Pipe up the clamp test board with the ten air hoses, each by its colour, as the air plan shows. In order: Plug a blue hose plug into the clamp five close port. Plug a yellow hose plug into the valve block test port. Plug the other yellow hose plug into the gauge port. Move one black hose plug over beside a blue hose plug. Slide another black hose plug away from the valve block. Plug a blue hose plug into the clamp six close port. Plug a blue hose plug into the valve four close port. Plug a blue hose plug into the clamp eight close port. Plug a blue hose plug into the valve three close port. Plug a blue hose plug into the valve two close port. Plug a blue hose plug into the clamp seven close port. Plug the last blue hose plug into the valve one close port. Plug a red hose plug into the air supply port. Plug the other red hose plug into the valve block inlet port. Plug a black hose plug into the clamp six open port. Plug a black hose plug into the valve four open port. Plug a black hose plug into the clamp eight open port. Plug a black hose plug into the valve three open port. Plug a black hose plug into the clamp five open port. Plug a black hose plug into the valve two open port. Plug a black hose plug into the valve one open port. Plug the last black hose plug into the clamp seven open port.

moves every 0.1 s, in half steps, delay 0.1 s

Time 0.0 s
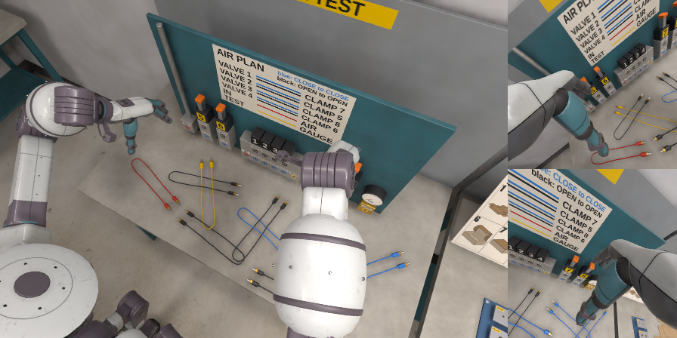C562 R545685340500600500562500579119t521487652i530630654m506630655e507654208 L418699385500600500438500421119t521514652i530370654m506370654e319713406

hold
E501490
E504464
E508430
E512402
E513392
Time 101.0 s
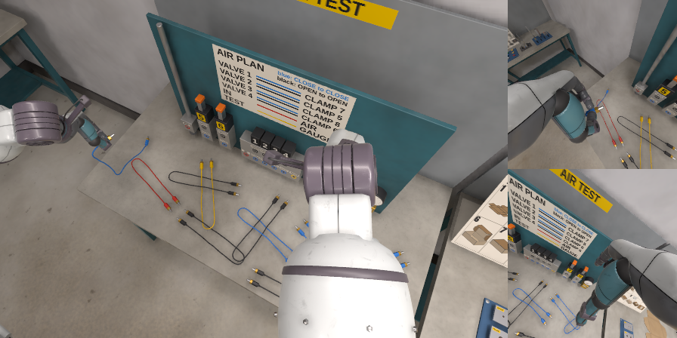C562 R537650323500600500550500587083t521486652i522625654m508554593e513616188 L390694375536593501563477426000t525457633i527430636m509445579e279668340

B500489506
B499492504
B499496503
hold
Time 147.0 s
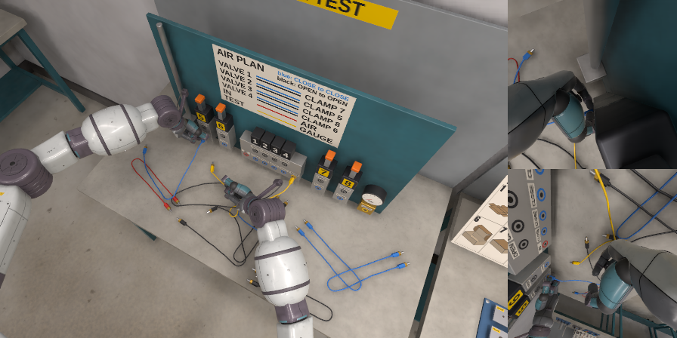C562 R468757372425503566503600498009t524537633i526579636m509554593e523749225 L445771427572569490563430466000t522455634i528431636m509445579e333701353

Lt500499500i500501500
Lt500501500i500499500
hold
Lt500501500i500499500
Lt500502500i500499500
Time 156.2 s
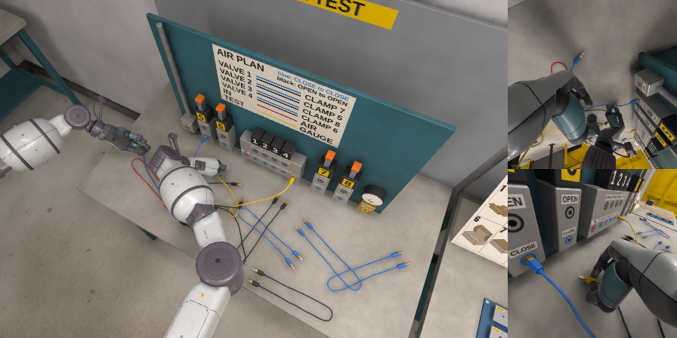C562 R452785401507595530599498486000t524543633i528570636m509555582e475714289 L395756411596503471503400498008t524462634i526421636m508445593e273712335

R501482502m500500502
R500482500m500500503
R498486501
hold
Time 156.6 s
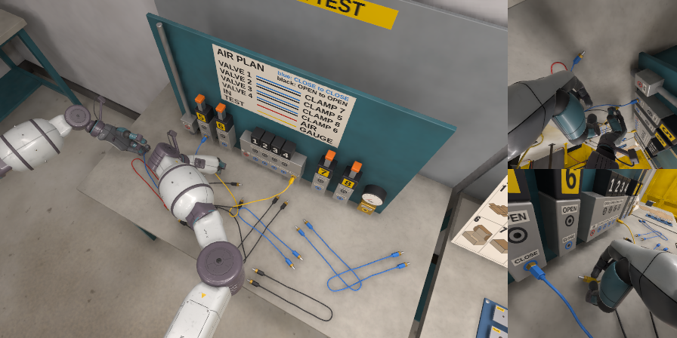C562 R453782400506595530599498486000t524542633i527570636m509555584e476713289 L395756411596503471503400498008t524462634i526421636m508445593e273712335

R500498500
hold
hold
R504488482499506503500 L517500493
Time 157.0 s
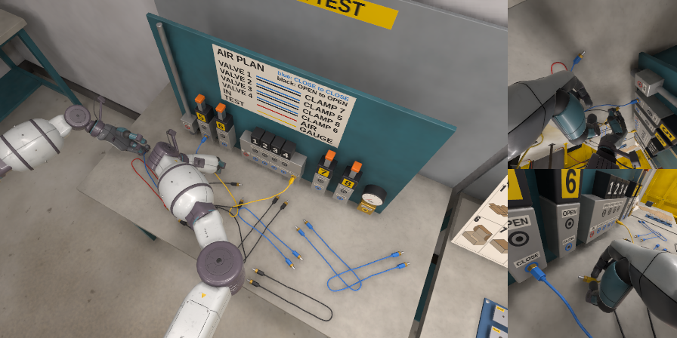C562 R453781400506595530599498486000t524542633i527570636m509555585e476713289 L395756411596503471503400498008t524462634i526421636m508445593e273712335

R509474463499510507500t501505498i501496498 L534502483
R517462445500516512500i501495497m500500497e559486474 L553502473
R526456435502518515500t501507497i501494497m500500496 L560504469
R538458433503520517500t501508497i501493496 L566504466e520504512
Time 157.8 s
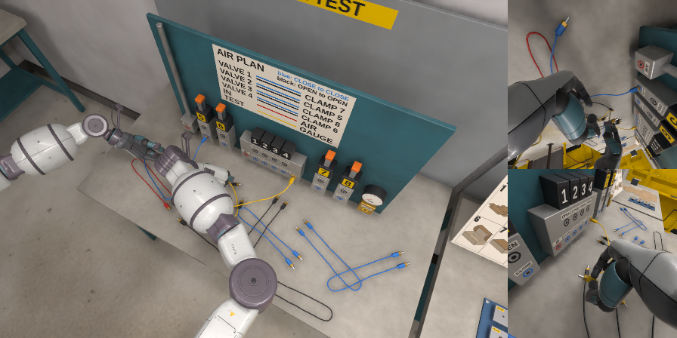C562 R465769380498595532593514466000t525543633i528570636m509556579e501711274 L416757400596503471503400498008t524462634i526421636m508445593e280715339

R575486445500510509500 L563500461
R574490443500510509500t500508496i502491495e564500437 L565500460e527496512
R575492445502510508500t500507497i502492496 L565502461
R577492448502508508500t500504498i501495497 L566500466
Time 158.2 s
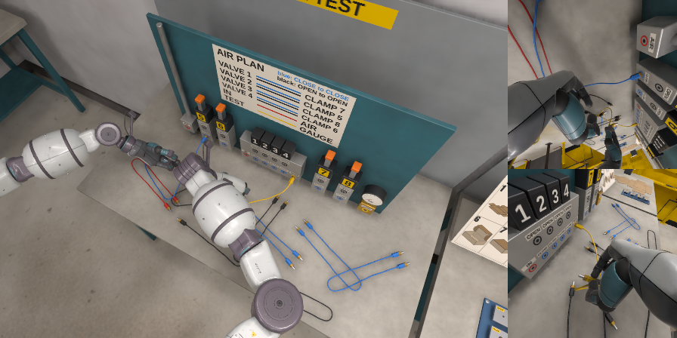C562 R479767369494594534589520460000t525544633i527570636m509556579e514711261 L429757392596503471503400498008t524462634i526421636m508445593e285715341

R578494450500508509500e555500435 L564500467
R579494452500510509500 L565496469
R576494451502510508500 L563496470
R579494452502510508500e545498432 L564498467e541494516
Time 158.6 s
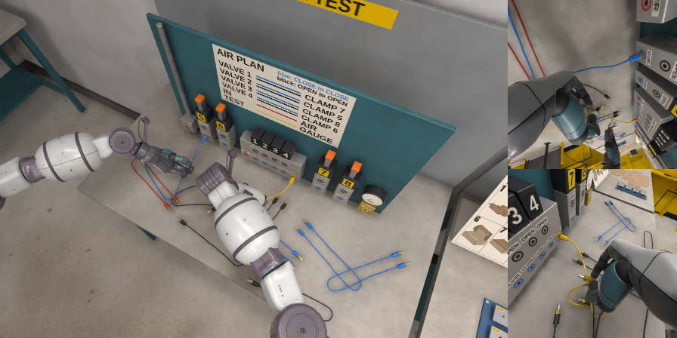C562 R495765359491593536585526454000t525543633i527570636m509556579e525711248 L442757385596503471503400498008t524462634i526421636m508445593e292716344

R578498450502508508500 L566498466
R578500450502508508500 L568498467
R578504450502508508500e536500430 L568500467
R580502455501506506500 L568500467
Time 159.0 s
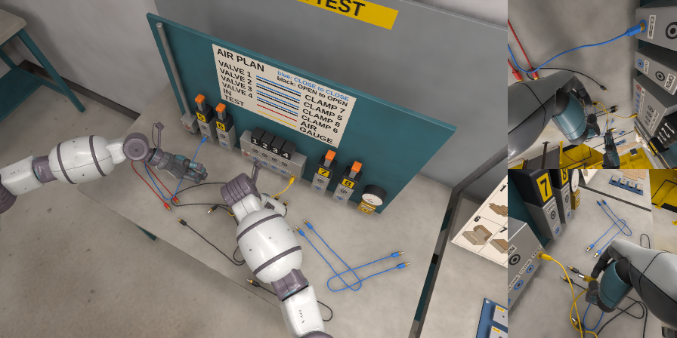C562 R511765349488592538581531450000t525543633i527570636m509556579e533711233 L456757379595503470503400498008t524462634i526421636m508445593e302715347

R583500456503504505500 L564500467
R584502458503504505500e528496434 L564500467
R582500459503504505500 L564500467e551490513
R582504462503504505500 L566502463
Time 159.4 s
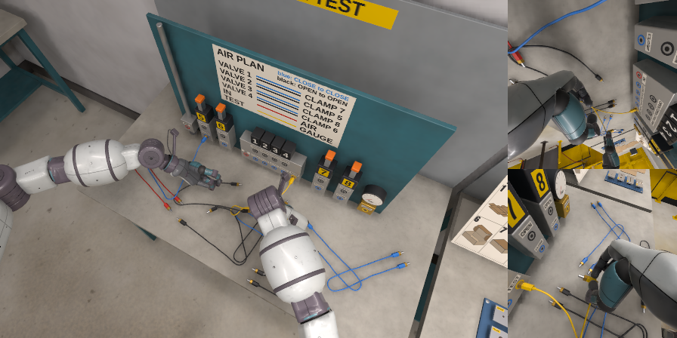C562 R527765340486590540578535448000t525543633i527570636m509556579e538710220 L469757372595503470503400498008t524462634i526421636m508445593e312715349

R581508464 L565504464
R582510471503504505500 L566502463
R585510476503504505500e510496460 L568500462
R587510479503504505500 L568500462
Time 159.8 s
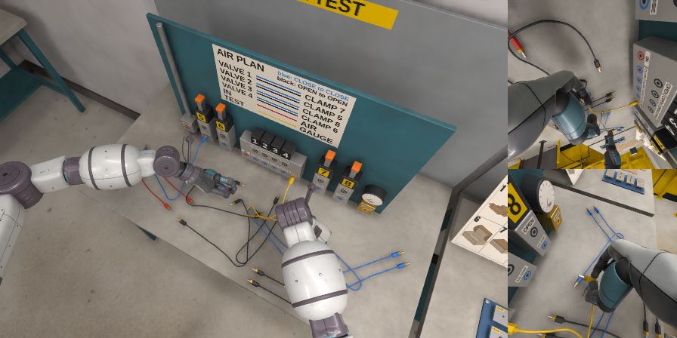C562 R544767334483589542575539447000t525543633i527570636m509556579e541711211 L483757364596503471503400498008t524462634i526421636m508445593e323714351

R590510480502504503500t500505498 L566500463
R589512483503504505500t500506498i501494497 L565502461e560490505
R589510492505502504500t500507497i502492496e504498486 L566500463
R591510504506496503500t500508496i502492495 L565500464
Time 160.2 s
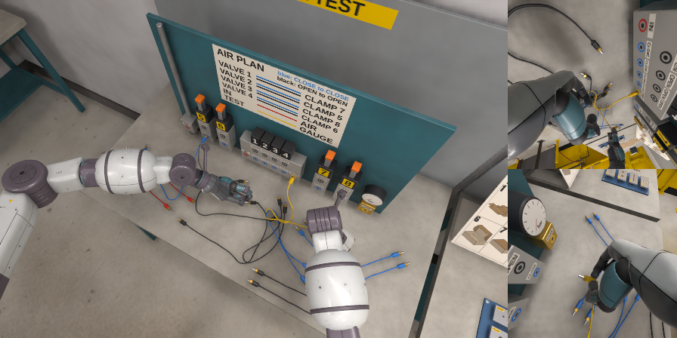C562 R562769330480588544572543446000t525543633i527570636m509556579e542711207 L496757356595503470503400498008t524462634i526421636m508445593e335713352

R590508518511488503500t500509496i502490495 L562498468
R579512523513484502500t500510496i501490494 L558504468
R565508526512484500500 L553502473
R548504521508488498500 L540504478
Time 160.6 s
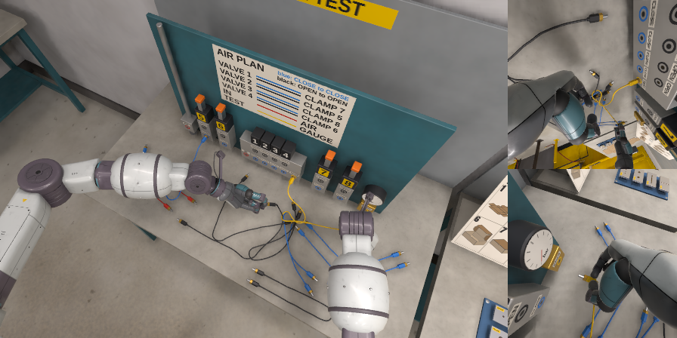C562 R579771333474584547575549455000t524543633i527570636m509556579e541712209 L509757350595503470503400498008t524462634i526421636m508445593e347713351

R532502517506492499500 L525504484
R515500510 L511504491
R503500505t501508496i502491494
Rt500505498i501494497 L500500500
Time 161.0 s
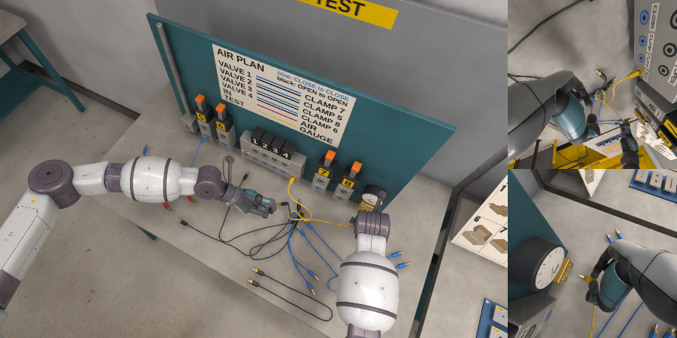C562 R585772336471583549577550460000t524543633i527570636m509556579e541713211 L514758347596503471503400498008t524462634i526421636m508445593e351713350

Rt500504498i501495497
hold
R501500502500498500500
R502500508497494502500
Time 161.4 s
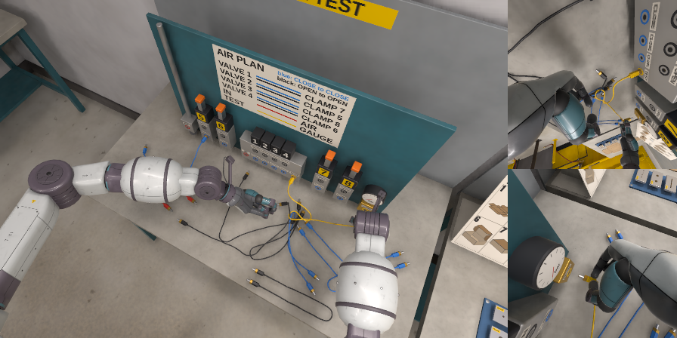C562 R584772336472583549577550460000t524543633i527570636m509556579e541713211 L514758347596503471503400498008t524462634i526421636m508445593e351713350

R502498512493492504500
R504498516491490505500
R504498516493492504500
R505500513e494490526
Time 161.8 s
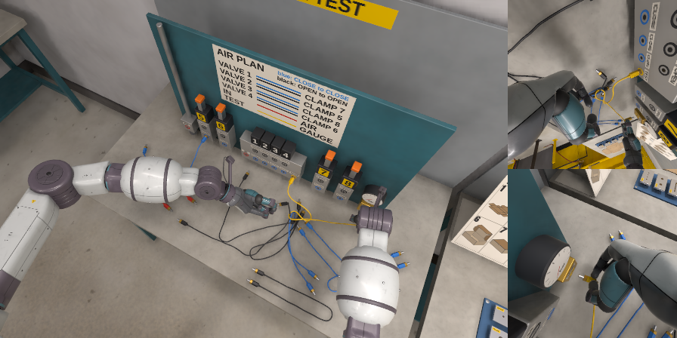C562 R585771339467584543578550463000t524543633i527570636m509556579e539712218 L514758347596503471503400498008t524462634i526421636m508445593e350713350

R505500513
R508498510
R507500508
R506500506
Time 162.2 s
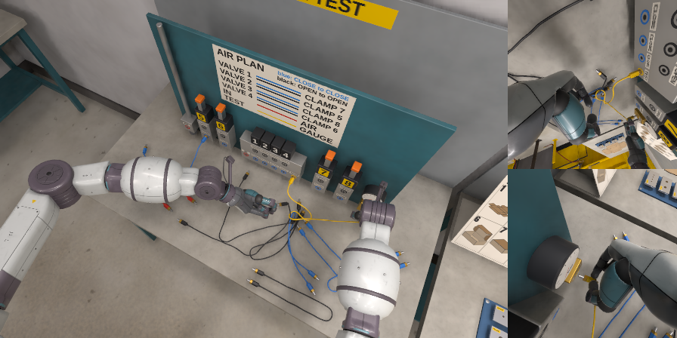C562 R586771341466584542578550463000t524543633i527570636m509556579e538711221 L514758347596503471503400498008t524462634i526421636m508445593e350713351

R504500507
R507498508
hold
R503500505t501506498i501494496
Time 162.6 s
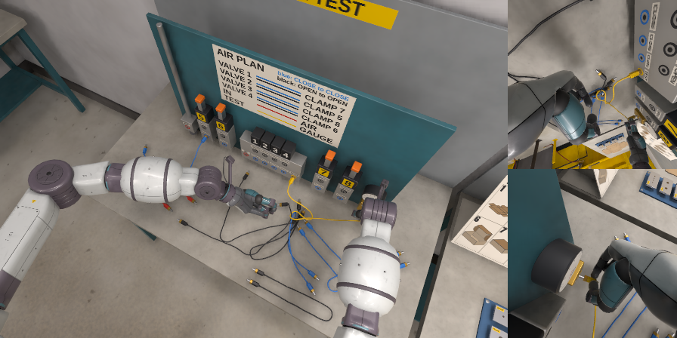C562 R587771342466584542578550463000t523543633i527570636m509556579e537711223 L514758347596503471503400498008t524462634i526421636m508445593e351713351

Rt502507498i501493496
Rt503508497i502492495
R501500502t503509497i502491495
Rt503510496i502490494
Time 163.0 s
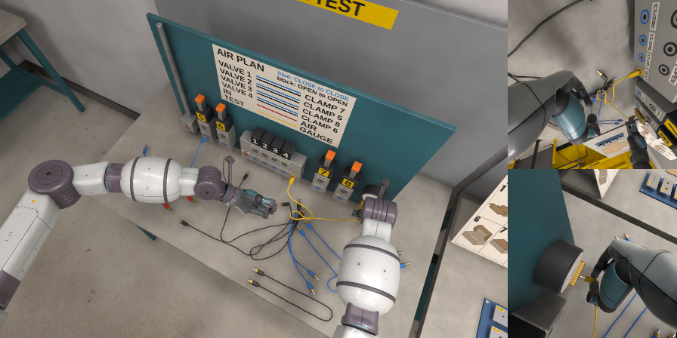C562 R587771342466584542578550463000t522543633i527570636m509556579e537711223 L514758347596503471503400498008t524462634i526421636m508445593e350713351

Ri502489494
R499502498
R493502492
R494504485t503509496i502490494
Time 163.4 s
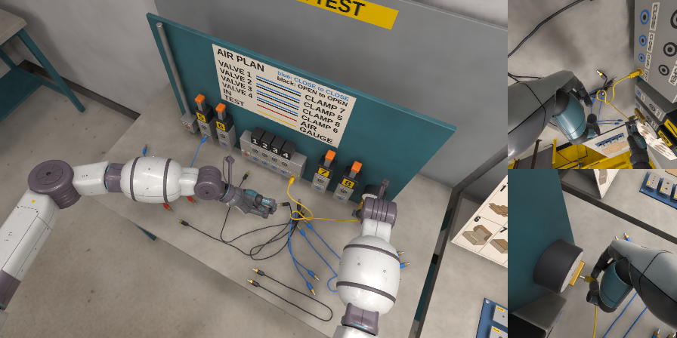C562 R587771342466584542578550463000t523543633i528570636m509556579e538711222 L514758347596503471503400498008t524462634i526421636m508445593e350713351

R499502482t502506498i501493496
R500500488t502504499i501495497
R502498495
hold
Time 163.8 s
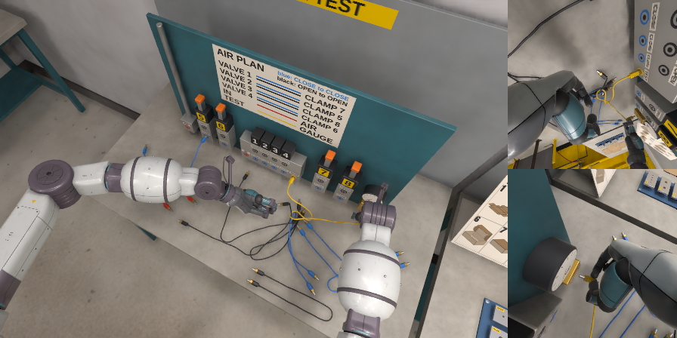C562 R586772340466584542578550463000t524543633i528569636m509556579e538711219 L514758347596503471503400498008t524462634i526421636m508445593e350713351

Ri500495497
hold
hold
hold
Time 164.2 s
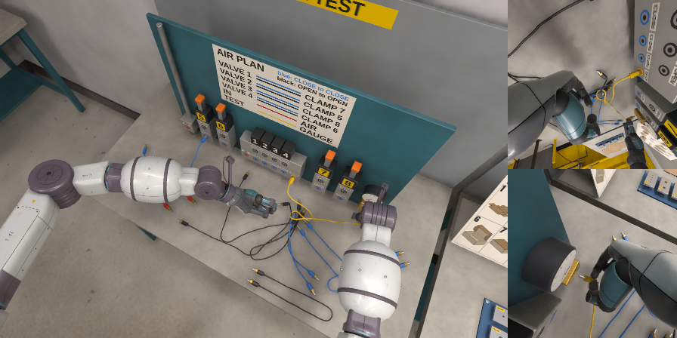C562 R586772339466584542578550463000t524543634i527569636m509556579e538711219 L514758347596503471503400498008t524462634i526421636m508445593e350713351

hold
R500500504
R502498508
R503498510
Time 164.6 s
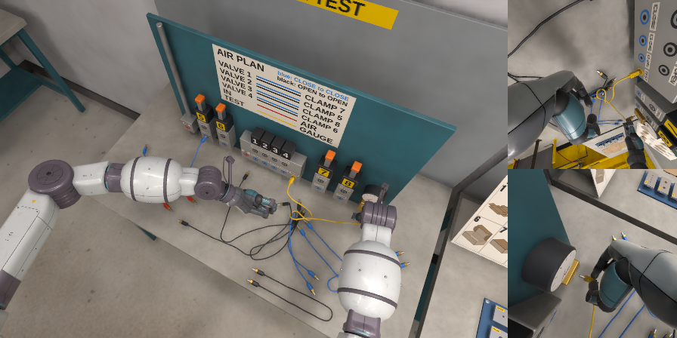C562 R586772340466584542578550463000t524543634i527569636m509556579e538711220 L514758347596503471503400498008t524462634i526421636m508445593e350713351

R505498509
R505498509
R505498509
R504500507
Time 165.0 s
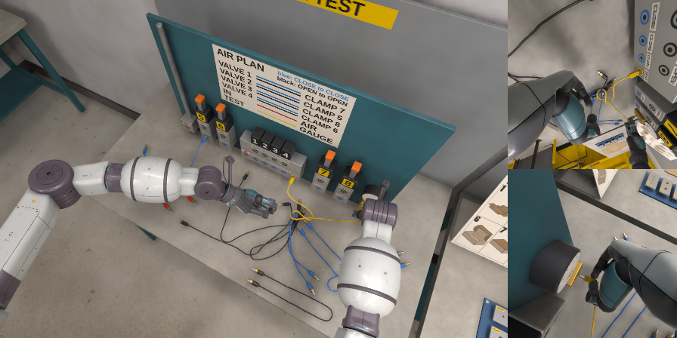C562 R587771342466584542578550463000t524543634i527569636m509556579e537711223 L514758347596503471503400498008t524462634i526421636m508445593e350713351

R504500507
hold
Rt501505498
Rt501507497i501494496
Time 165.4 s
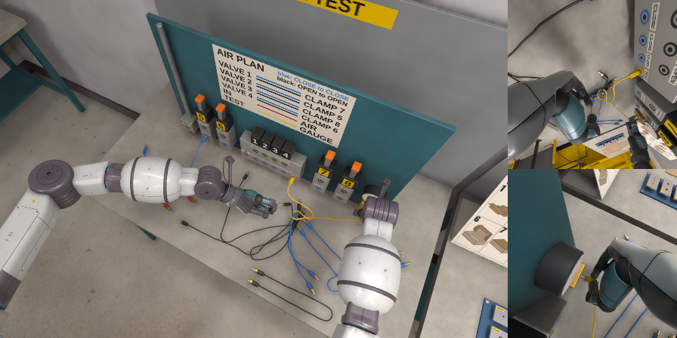C562 R588771343466584542578550463000t524543634i527569636m509556579e537711224 L514758347596503471503400498008t524462634i526421636m508445593e351713351

Rt502508497i502493496
Rt502509496i502492495
Ri502490494
Rt502510496
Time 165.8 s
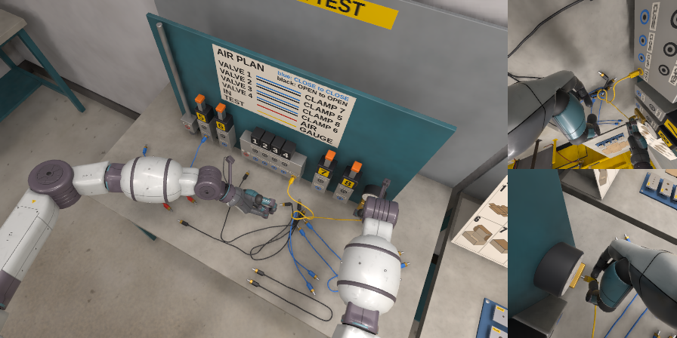C562 R588771343466584542578550463000t524543634i528570636m509556579e537711224 L514758347596503471503400498008t524462634i526421636m508445593e350713351

Rt502510495
hold
hold
R501500502502502499500t503512494i503488492
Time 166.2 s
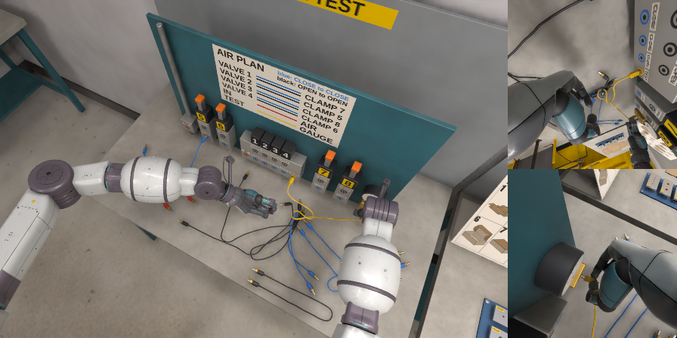C562 R588771343466584542578550463000t524543633i527570636m509556579e537711224 L514758347596503471503400498008t524462634i526421636m508445593e350713351

R500500504502506499500t504518491i504483489
R502498508503508498500t504518490i504482488
R503496510503508498500t504520490i504481488
R507498508
